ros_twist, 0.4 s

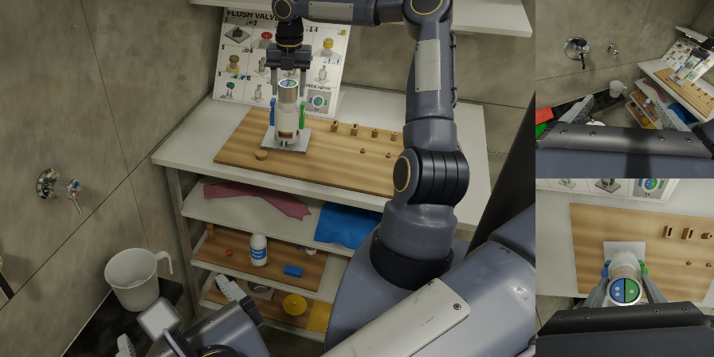R 443 -482 172, 0 0 -100, -98 -22 0, 61. L 310 284 294, 68 -59 -44, -59 -79 17, 110. Base. Camera 116 498 707, 29 -72 -63, -93 -36 -1

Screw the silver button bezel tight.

right_twist: {linear: {x: 0.000, y: 0.000, z: 0.001}, angular: {x: 0.00, y: 0.00, z: 0.59}}
right_gripper: {position: 0.057}
left_twist: {linear: {x: 0.000, y: 0.000, z: 0.000}, angular: {x: 0.00, y: 0.00, z: 0.00}}
left_gripper: {position: 0.110}
cmd_vel: {linear: {x: 0.000, y: 0.000}, angular: {z: 0.000}}
